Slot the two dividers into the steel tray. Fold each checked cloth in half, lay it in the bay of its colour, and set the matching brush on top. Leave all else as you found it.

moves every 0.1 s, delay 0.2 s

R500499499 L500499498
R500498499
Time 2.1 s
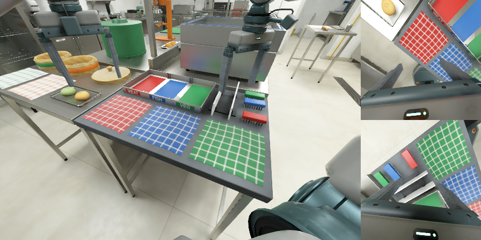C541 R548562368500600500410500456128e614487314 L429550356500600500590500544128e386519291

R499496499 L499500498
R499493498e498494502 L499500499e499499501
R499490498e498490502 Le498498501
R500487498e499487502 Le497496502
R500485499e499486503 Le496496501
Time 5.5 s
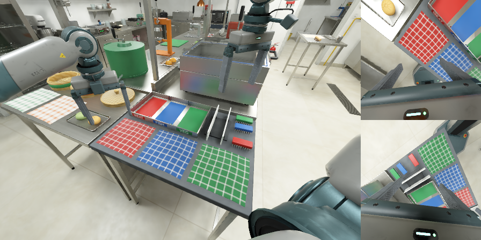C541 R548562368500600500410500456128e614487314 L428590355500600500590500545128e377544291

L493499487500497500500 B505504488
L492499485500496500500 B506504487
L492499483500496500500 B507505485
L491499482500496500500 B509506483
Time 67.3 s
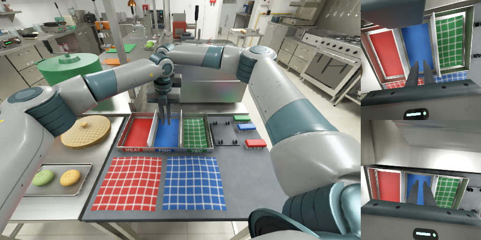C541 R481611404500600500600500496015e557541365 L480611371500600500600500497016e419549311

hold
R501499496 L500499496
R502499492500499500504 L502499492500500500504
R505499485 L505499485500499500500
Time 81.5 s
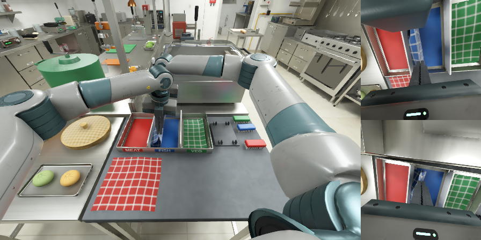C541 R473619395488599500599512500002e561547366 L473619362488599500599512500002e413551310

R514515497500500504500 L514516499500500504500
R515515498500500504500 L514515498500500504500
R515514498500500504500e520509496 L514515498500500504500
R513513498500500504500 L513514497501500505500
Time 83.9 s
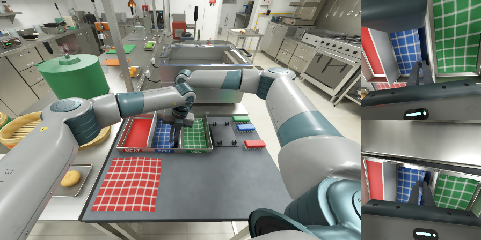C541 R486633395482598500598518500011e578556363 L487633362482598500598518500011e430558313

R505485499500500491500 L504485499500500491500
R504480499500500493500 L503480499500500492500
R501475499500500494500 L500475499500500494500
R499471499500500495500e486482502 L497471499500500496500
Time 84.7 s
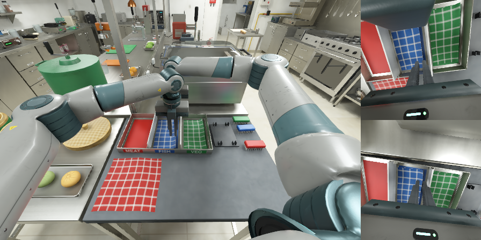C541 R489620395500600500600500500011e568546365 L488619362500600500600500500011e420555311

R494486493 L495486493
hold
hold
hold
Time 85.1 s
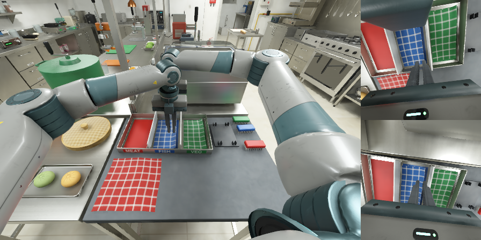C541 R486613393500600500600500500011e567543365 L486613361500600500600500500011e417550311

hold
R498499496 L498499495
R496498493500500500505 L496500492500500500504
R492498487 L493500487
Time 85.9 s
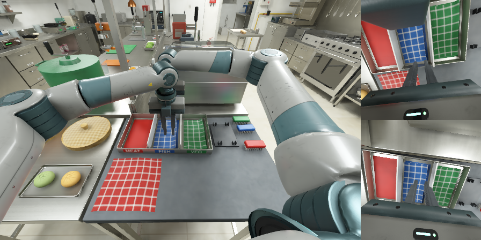C541 R483613389500600500600500500023e566542365 L484613356500600500600500500023e413550310

R475500462500500500507 L477499462500500500507
R474500458 L474500459
R474500455500500500506 L472500457499500500506
R474499452 L470500454
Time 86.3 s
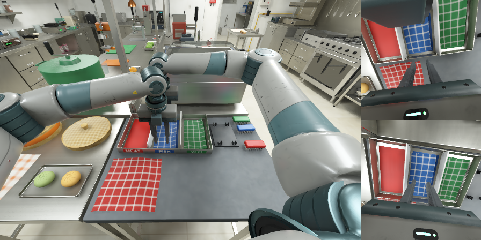C541 R476613377500600500600500500037e561542365 L476613344500600501600500500037e402550306

R473499451500500500504e470496500 L470499452499500500504
R472499450e467495499 L470499450
R471499450e464495498 L470498450
R470499450 L469498450
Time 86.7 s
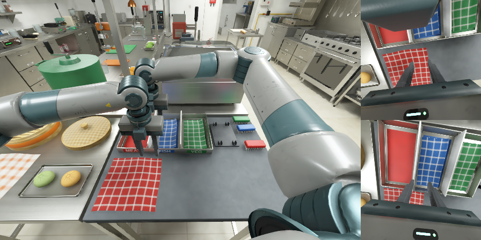C541 R467612360500600501600500500047e553541366 L466612327500600501600500500047e388550299

R469501451 L470500450
R470506453 L472505452
R473513458 L474512456
R480525468 L480523466
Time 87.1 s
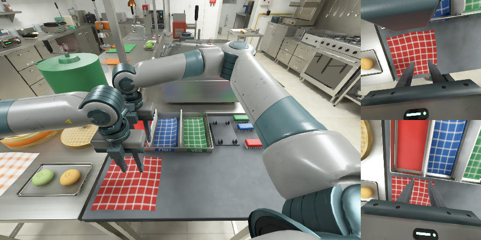C541 R456611342500600501600500500047e540537365 L456611310500600502600500500047e375550290

R486534478e478520499 L486532478
R494538488e486522500 L494537489
R498535494 L498536495
R501531497 L500531497
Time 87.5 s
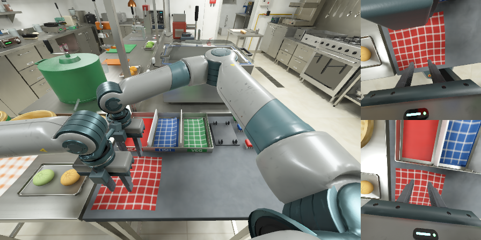C541 R450621332500600500600500500047e528542364 L449620299501600501600499500047e367556283

R500526498 L500526498
R500518499 L501518498
R500512499 L501513498
R500507500500500500500 L501508498
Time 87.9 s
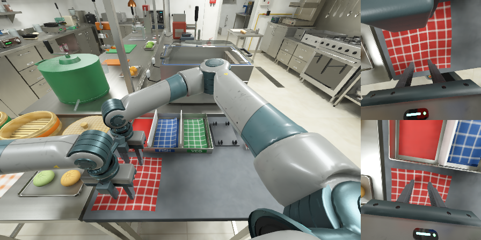C541 R449633331500600500600500500047e526550364 L449632298500600500600500500047e366566281

R501506499 L501506499
R501505499 L501505499
R501504499 L501504499
hold
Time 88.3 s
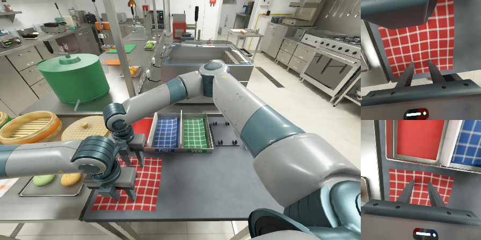C541 R449636331500600500600500500047e525552364 L449636298500600500600500500047e366569280

hold
R501502499500500500490 L501502499500500500490
R501502499500500500490 L501502499500500500490
hold
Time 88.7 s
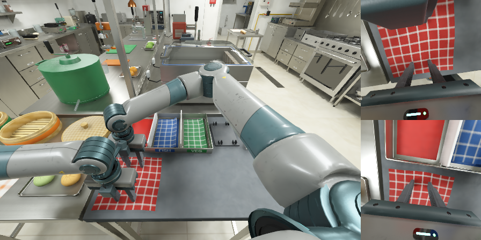C541 R449636331500600500600500500045e525553364 L449636298500600501600500500045e366569281

hold
R500502500500500500492 L501502499500500500492
hold
hold
R501502499
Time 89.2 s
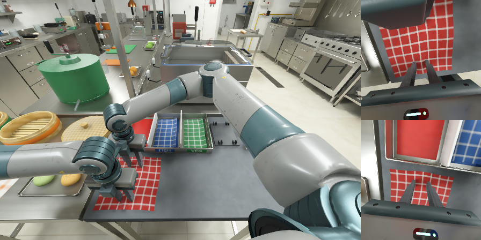C541 R449636331500600500600500500032e525553364 L449636298500600501600500500031e366569281

R501502499500500500492 L500502499500500500492
hold
R501502499500500500492 L500502499500500500492
hold
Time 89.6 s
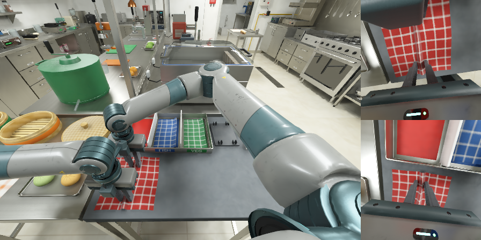C541 R449636331500600500600500500024e525553364 L449636298500600501600500500024e366569281

R501502499500500500491 L500502499500500500491
R501502499500500500491 L500502499500500500491
R501502500500500500497 L500502499500500500497
hold
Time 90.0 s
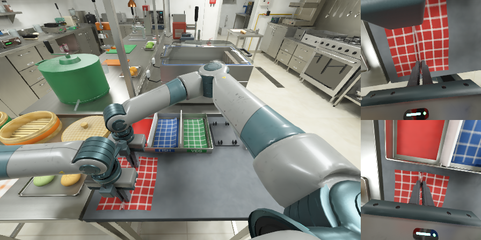C541 R449636331500600500600500500007e525553364 L449636298500600501600500500007e366569281

R500502500500500500504
L501502499500500500505
R501502499500500500495 L501502499500500500495
hold
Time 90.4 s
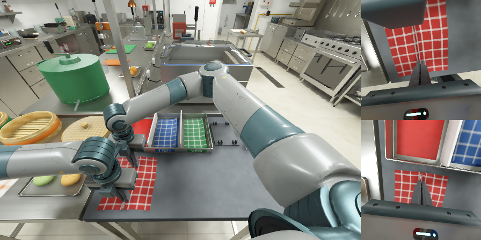C541 R449636331500600500600500500003e525553364 L449636298500600501600500500003e366569281

hold
hold
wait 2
R500500500 L500500500
R500496500 L500497500
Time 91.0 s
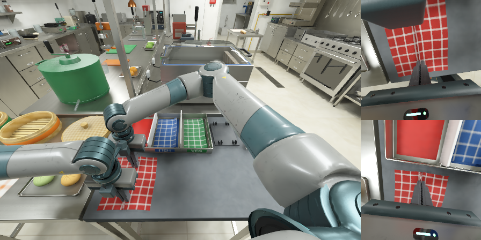C541 R449636331500600500600500500002e525553364 L449636298500600501600500500003e366569281

R500490500 L501490500
R501484499 L501484499
R502478498 L501477498
R502474499 L501473498
R501470499e501480499 L501471499e499476502
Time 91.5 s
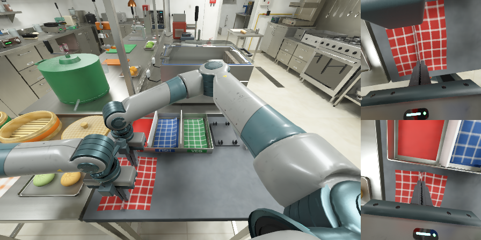C541 R449633331500600500600500500002e526551364 L449633298500600501600500500002e367567281

R500469499 L501469499
R501467499 L500468499499500500500
R502467498 L500467499
R502466499 L500467499
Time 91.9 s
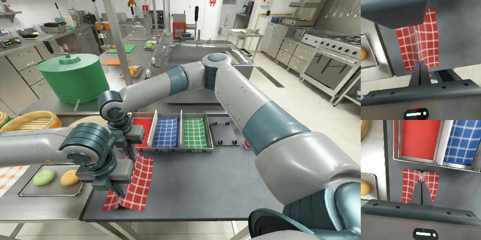C541 R449624331500600500600500500002e526544364 L449623298500600501600500500002e366559282

R502467499 L501467499
R501469500 L501469499
R500472499 L501472499
R500475499 L501476499
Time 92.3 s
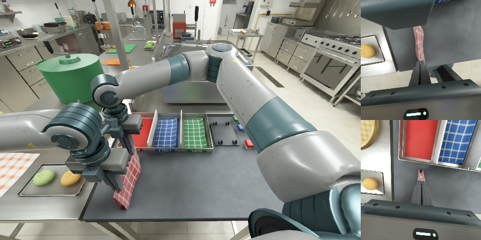C541 R449612331500600500600500500002e528538363 L449612298500600500600500500002e366550282

R500479499e500487497 L501479499
R500484499 L501484499
R501489499 L501489499
R501494499 L501494499
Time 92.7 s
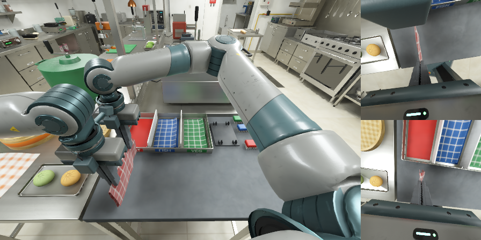C541 R449602331500600500600500500002e528532362 L449602298500600500600500500002e367544281

R501497499
hold
hold
hold
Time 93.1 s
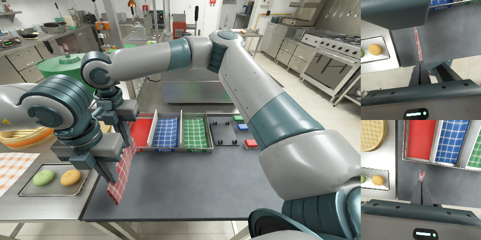C541 R449599331500600500600500500002e528530362 L449599298500600500600500500002e367542281

L501500499
R502500499 L502500499
hold
hold
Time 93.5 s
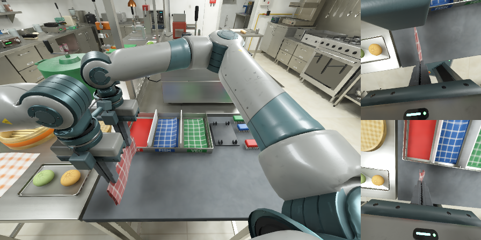C541 R449599331500600500600500500002e528530362 L449599298500600500600500500002e367542281

R501499499
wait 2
R500498501500500501500 L500498501500500501500
R499498504500500503500 L499498504500500503500
R497497509500500504500 L498497509500500504500e505493504
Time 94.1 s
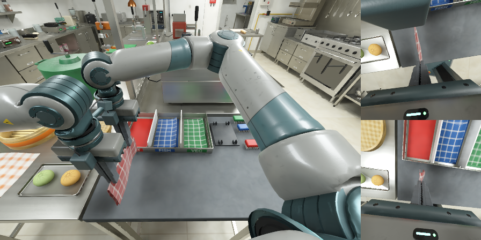C541 R450599331500600500600500500002e529530362 L449600298500600500600500500002e367542282

R496496513500500504500 L497496513501500504500
R495495518500500504500 L495494518501500504500
R494494522501500504500 L493494521501500504500
R493494527501500504500 L493494527500500504500
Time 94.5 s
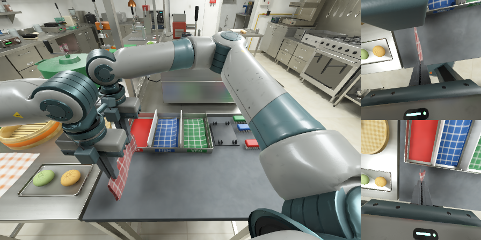C541 R448598335495600499600505500002e531531362 L448598302495600500600505500002e369539283

R493494530501500504500 L493494531500500504500e507488504
R494496534500500504500 L493496535501500504500e509481503
R494497537500500504500e507506502 L492497537501500504500e509485504
R493498540501500504500e505506502 L492499539501500504500e511494507
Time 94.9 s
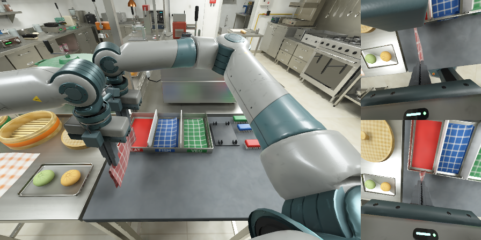C541 R445597344491600500600509500002e534532363 L445597312491600499600509500002e371538285

R492499541501500504500e503507502 L492499541501500504500
R492499543501500504500e501508502 L492499543501500504500
R491497544501500504500 L492499543501500504500
R490498545501501504500 L492499544501500504500
